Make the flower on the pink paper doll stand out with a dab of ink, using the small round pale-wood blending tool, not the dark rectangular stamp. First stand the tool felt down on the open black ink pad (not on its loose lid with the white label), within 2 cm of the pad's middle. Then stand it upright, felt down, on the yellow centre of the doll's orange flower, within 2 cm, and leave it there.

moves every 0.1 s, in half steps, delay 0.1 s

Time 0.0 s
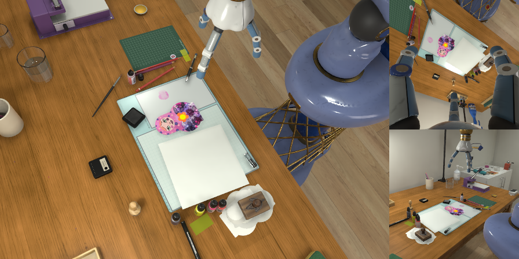C562 R529628364500600500549500413142t500418647i571541647m429541647e605547392

hold
R498504492
R490512482498498501500
R481522466499494503500
R474532452497490505500
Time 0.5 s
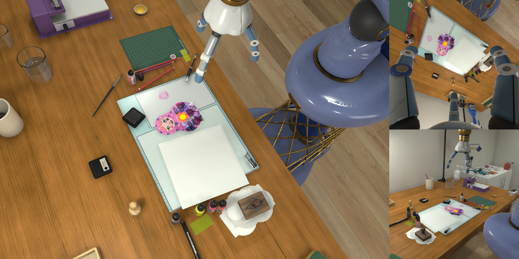C562 R527631360499600500551500414142t500418647i571541647m429541647e602549391

R465542438496486506500t500505500i496498500m504498500
R460550427496482508500
R458554421495478510500t500510500i492495500m508495500
R457554419493476511500t500510500i490494500m510494500
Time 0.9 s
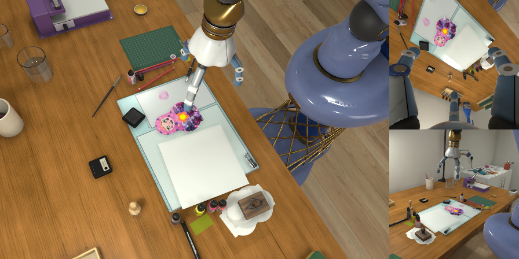C562 R519641345495600497562501421135t500425647i565538647m435538647e592554385

R457556419494476513500t500509500i491495500m509495500
R455558420494474513500t500507500i491495500m509495500
R455556420494474514500t500505500i491495500m509495500
R454556422494474514500t500505500i491495500m509495500
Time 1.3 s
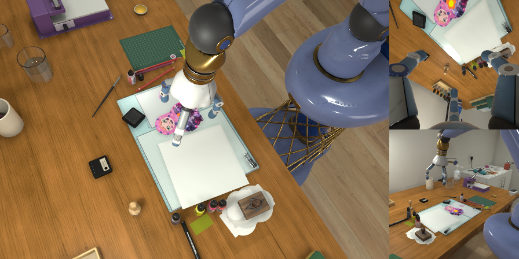C562 R509653327488599492575503434109t500436647i553531647m447531647e582563377

R454558422494474514500t500506500i491495500m509495500
R456562424495474516500t500507500i491495500m509495500
R457566426497476516500t500508500i490494500m510494500
R458566428496478514500t500508500i490494500m510494500
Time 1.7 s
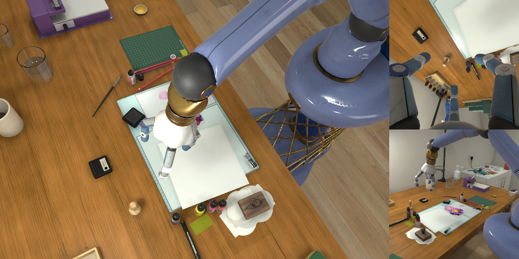C562 R500666311481597486585509449087t500444647i543525647m457525647e573575368

R456570430498480513500t500508500i490494500m510494500
R457574432498482513500t500508500i495497500m505497500
R464572442497488509500t500509500i495497500m505497500
R469568457498492507500t500512499
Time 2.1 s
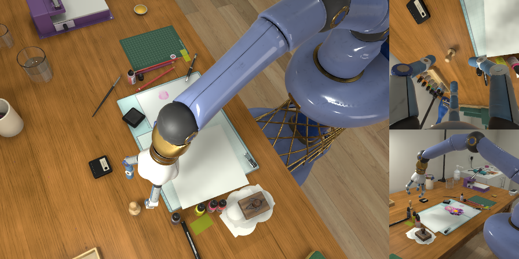C562 R492681296477596483590515460067t500454647i534520647m466520647e565593359

R476554472t500503499i494497498m506497498
R484540484t500512497i482490494m518490494
R491524492t500504500i499500500m501500500
R495512497t500509499i493496498m507496498
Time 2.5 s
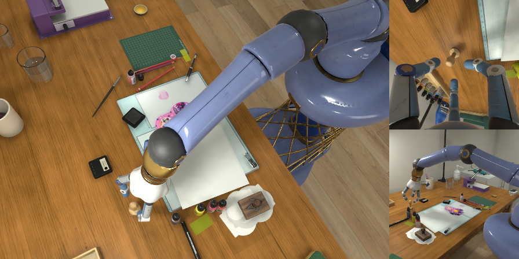C562 R488690292475595482591516461041t500466645i522513644m478513644e563604356

Rt500498501i509505502m491505502
hold
Ri507504502m493504502
hold
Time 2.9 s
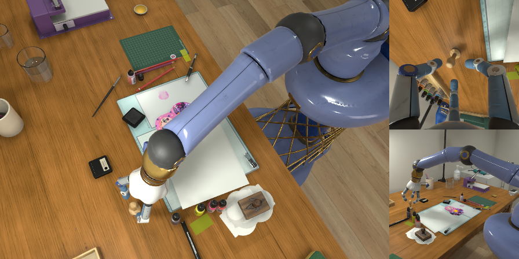C562 R488691292475595482591517461054t500464646i530518646m470518646e563605355

hold
R496506501
R490516501
R485528499498500501500t500504500i496497500m504497500
R484538497
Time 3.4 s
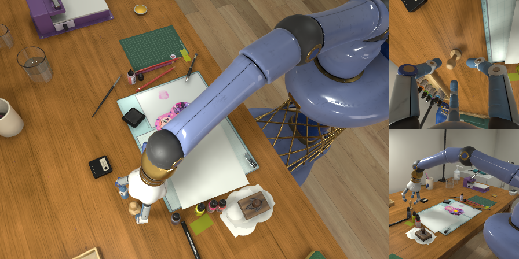C562 R486693292475595482591516461055t500464646i531518647m469518647e562609355

R486536496499502503500t500504501i496497500m504497500
R490528495t500504501i496498500m504498500
R495516497t500502500i499500500m501500500
Rt500504499i494497499m506497499
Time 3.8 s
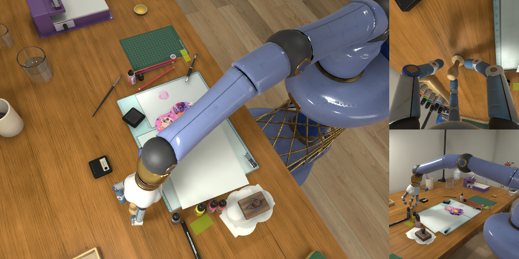C562 R484700291474595481590517460044t500470647i526515647m474515647e561616354

Rt500501500i499500500m501500500
Rt500505499i495497498m505497498
R500500500t500502500i499499500m502499500
Rt500504500i497498500m503498500
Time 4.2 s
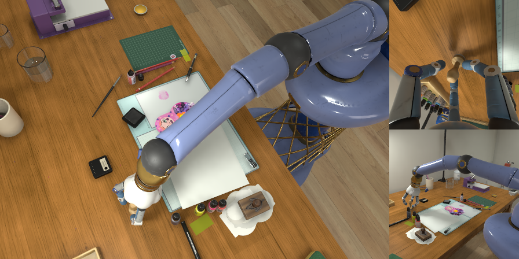C562 R484700291474595481590517460035t500474646i522513646m478513646e561616354

Rt500504500i498499501m502499501
Ri497498501m503498501
Rt500504500i497498500m503498500
Rt500504500i496498500m504497500
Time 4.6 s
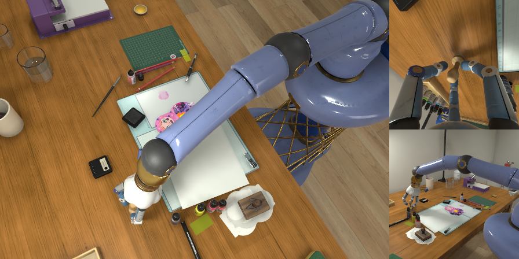C562 R484700291474595481590517460028t500478646i519511647m481511647e561616354

Rt500504501i495498500m504497500
Rt500504500i496498500m504498500
Rt500504500i496497500m505498500
Rt500505500i496497500m505498500
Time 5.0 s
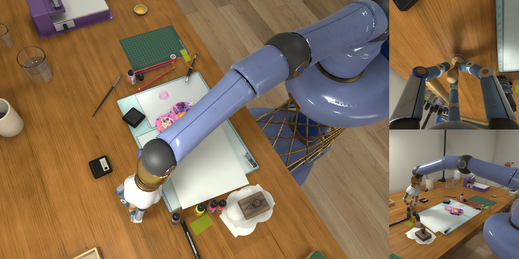C562 R484700291474595481590517460017t500483646i515509647m486508647e561616354

Rt500505500i496497500m504497500
Rt500503500i499500500m502498500
Rt500503498i494497497m506496497
Rt500507496i489494494m511494493
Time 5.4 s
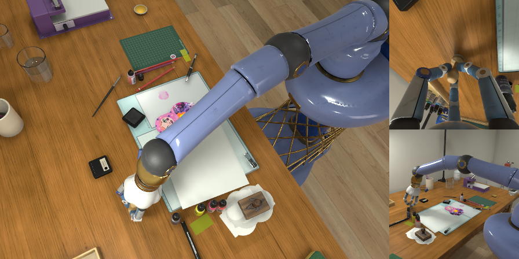C562 R484700291474595481590517460012t500487647i513507647m488507647e561616354

Rt500509494i486492491m514493491
Rt500507496i489494494m510495494
Rt500504498i492496496m507497497
R499488504
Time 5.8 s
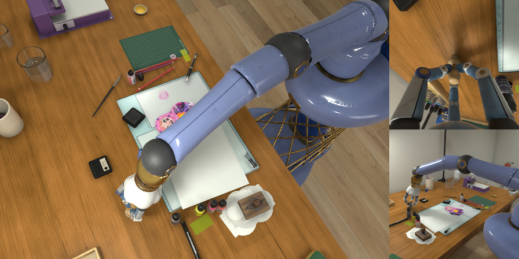C562 R484700291474595481590517460008t500488645i511506646m490505645e561616354

R499472509m507497496
R499452523m508497496
R498434539501502497500
R494426559504506492500
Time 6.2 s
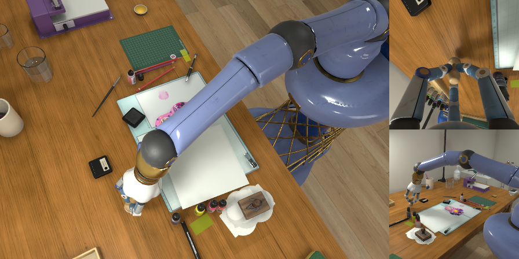C562 R483691296474595481590517460008t500488645i511506646m490505646e561606358

R493430576506508487500
R489446590508510487500t500506497i490495494m510496495
R488462600508510485500t500507496i488494493m511495494
R490476604509510482500t500508496
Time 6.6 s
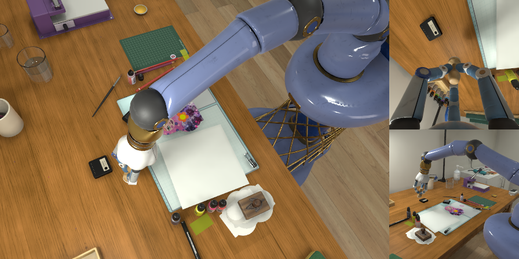C562 R481679314481597487588511454007t500488645i511506646m490505645e560596367

R491488608511512482500
R491498608510512484500m511495494
R489506609510512484500
R488514607510510484500t500505498i490495495m510497495
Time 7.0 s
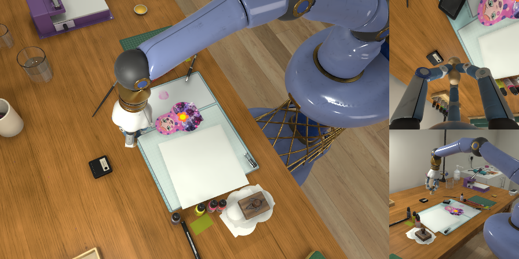C562 R479678337492600495585504448007t500488645i511506646m490505645e556595376

R491526602508508487500t500504498i492496495m508497496
R492542593505506490500i492496496m508498496
R494556578504506494500t500504498
R494558552
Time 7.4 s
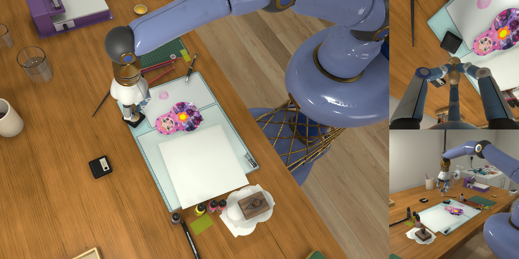C562 R478687357499600499582500443008t500488645i511506646m490506645e552599384

R498546528m507497496
R500526513
hold
R500502500
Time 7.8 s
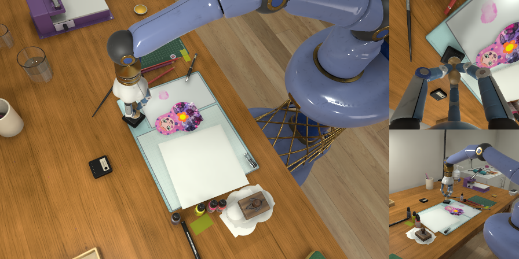C562 R477694361499600500582501443008t500488645i511506646m490506645e551602386

hold
hold
R497502499
R496506499
R496508499
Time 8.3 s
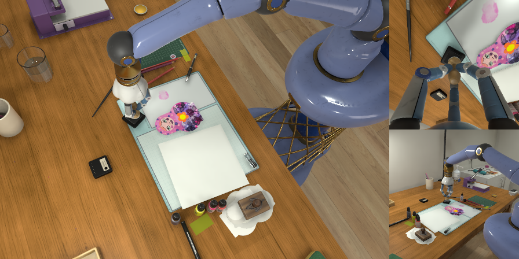C562 R477695361499600500582501443008t500488645i511506646m490506645e551603386

R494508500
R496510499
R497510499
R500506500
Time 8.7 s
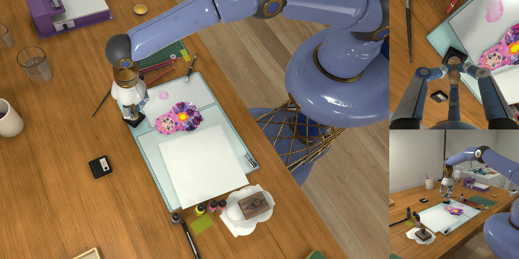C562 R476697361499600500582501443008t500488645i511506646m490506645e550606385

R500506500
R500506500
R500506500
R500508500
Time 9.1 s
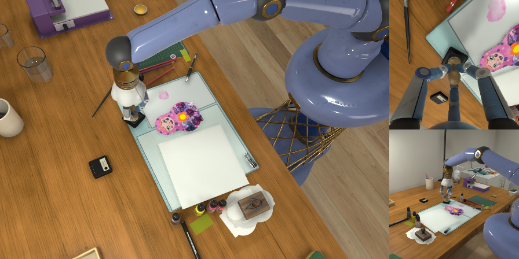C562 R476698361499600500582501443007t500488645i511506645m491506645e550606385

R500500500t500505498i491496495m507497497
Ri490495494m508497496
Rt500506497
Ri491495495
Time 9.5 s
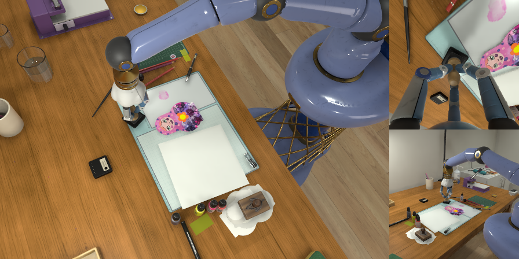C562 R476698361499600500582501443006t500488645i510505645m491506645e550606385

hold
hold
Rt500505498i492496496m507497497
Rt500502499i497498498m503499499
Rt500499500i501500500m499500500
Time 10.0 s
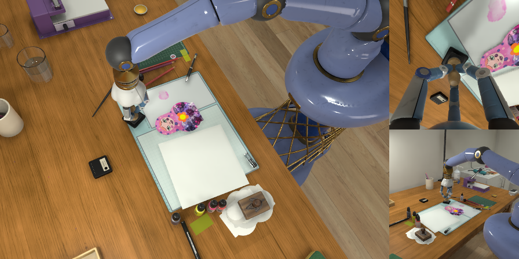C562 R476698361499600500582501443007t500488645i510506645m491506645e550606385

Rt500499500m499501500
Rt500498500i501501500m498501500
Rt500498500i501501500m498501500
Rt500496500i504503500m496503500
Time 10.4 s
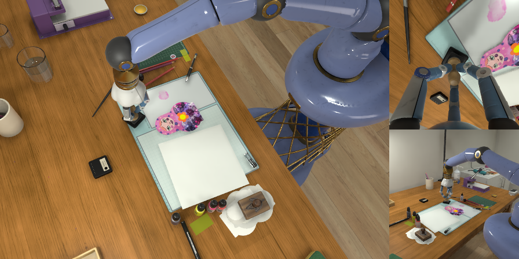C562 R476698361499600500582501443011t500486645i512506646m489507645e550606385

Rt500492501i507505501m492504501
Rt500492501i507504501m492504501
Ri505503501
hold
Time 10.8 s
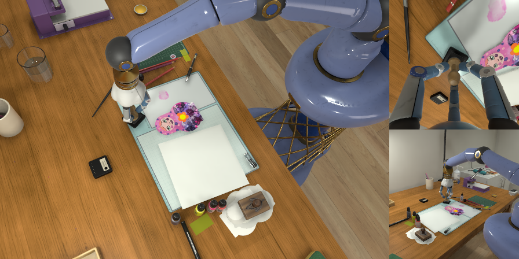C562 R476698361499600500582501443027t500478646i518511646m482511646e550606385

Rt500499500i502501500
hold
Rm499500500
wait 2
Rt500504500i496498500m504498500
hold
Rt500504500i496498500m504498500
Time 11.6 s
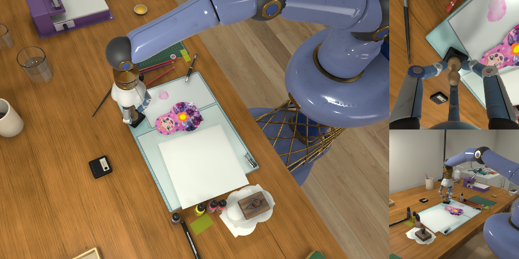C562 R476698361499600500582501443028t500479646i519511647m481511646e550606385

Rt500504500i496497500m504498500
Rt500504500i496497500m504498500
Rt500504500i496497500m504498500
Rt500504500i495498500m504498500
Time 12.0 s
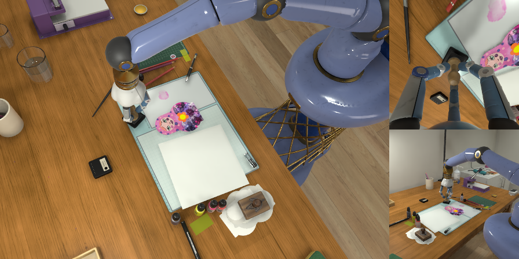C562 R476698361499600500582501443017t500484646i515508647m486508647e550606385

Rt500504500i495498500m504498500
Rt500504500i495498500m504497500
Rt500504500i495497500m504497500
R503494501t500501500i497498499m502499499
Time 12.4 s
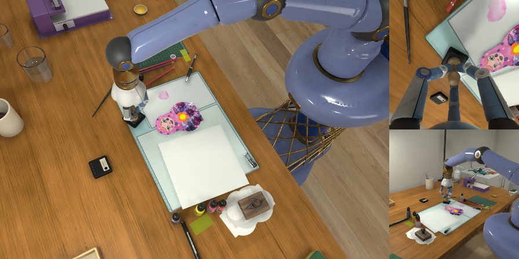C562 R476698361499600500582501443009t500488647i510506647m489506647e550606385

R507480502t500505497i493495495m507496495
R520466502t500509495i488492492m512493492
R542456505t500511494i486492491m514493492
R566458508499500498500m513493492
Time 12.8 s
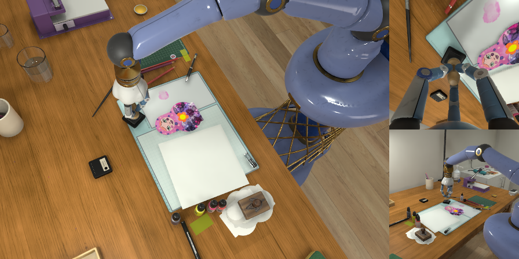C562 R479693361499600500582501443006t500488646i509505647m491505646e553596387

R585468508m512493493
R597484508
R602498511
R598514510
